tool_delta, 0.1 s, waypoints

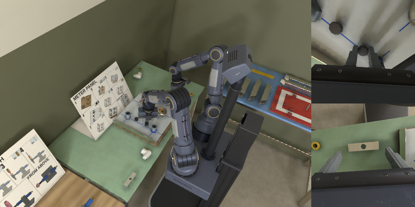R 285 1218 1303, 26 95 -17, -53 0 -85, 102. L 67 1218 1052, 0 100 0, 99 0 15, 23. Base. Camera 1296, 7 70 71, 99 -10 0

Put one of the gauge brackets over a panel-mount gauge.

R500500500 L500500501500500573477 B500500500
